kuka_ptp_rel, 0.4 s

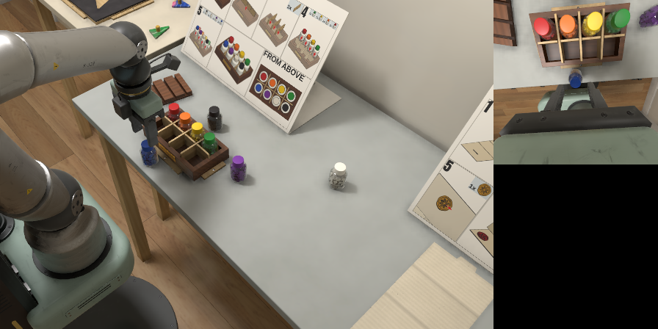R joints -39 -25 -26 140 -12 63 21, 269 19 891, 0 -1 -100, 0 -100 1, 46. Torso joints 335. Base. Camera -57 -636 1624, 44 47 -76, 73 -68 1

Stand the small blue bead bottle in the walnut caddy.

PTP_REL {A1 -0.18, A2 0.33, A3 -0.25, A4 0.96, A5 -0.10, A6 -1.29, A7 0.18}
